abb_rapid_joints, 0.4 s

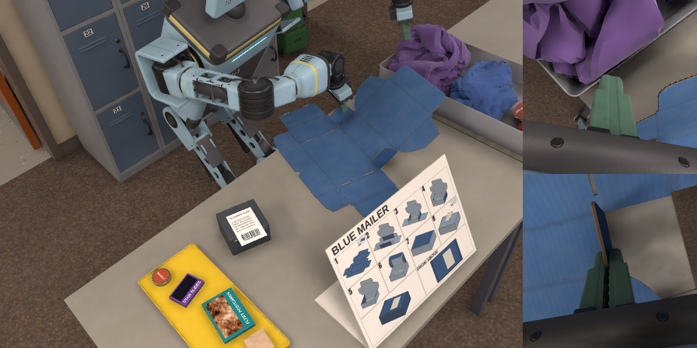R joints 126 0 -99 92 -90 67 25, 451 129 80, 9 24 -97, -92 40 1, 2. L joints 146 63 -98 101 -87 99 -111, 520 400 239, 17 12 -98, 55 -84 -1, 0. Torso joints 366. Base. Camera 1207 -1018 1188, -50 48 -72, 76 65 -9
T_ROB_R: MoveAbsJ [126.4,0.5,-99.4,91.7,-89.7,66.6,25.4], vmax, fine, tool0;
T_ROB_R: g_MoveTo 2.3;
T_ROB_L: MoveAbsJ [145.8,63.3,-98.3,100.7,-87.4,98.7,-111.0], vmax, fine, tool0;
T_ROB_L: g_MoveTo 0.0;
Set_torso [365.8];
Set_base [0.0,0.0,0.0];

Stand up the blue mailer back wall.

T_ROB_R: MoveAbsJ [126.3,-3.1,-100.7,78.3,-91.4,68.5,41.5], vmax, fine, tool0;
T_ROB_R: g_MoveTo 0.0;
